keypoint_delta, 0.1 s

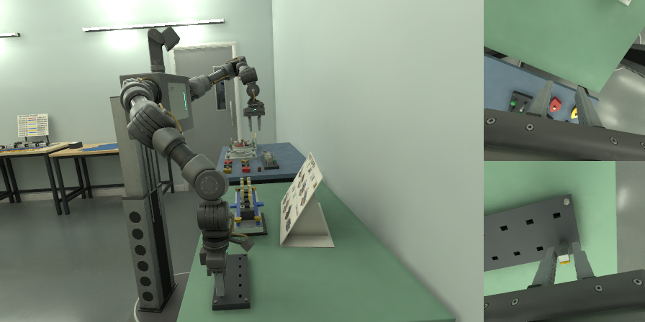R -88 500 660, 0 100 0, 1 0 -100, 26. L 61 190 1558, 0 100 0, -98 0 -20, 36. Base. Camera 552, -1 23 97, 100 6 0

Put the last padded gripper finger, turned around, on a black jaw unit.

R500500500501500475500500527 L500500500 B500500500
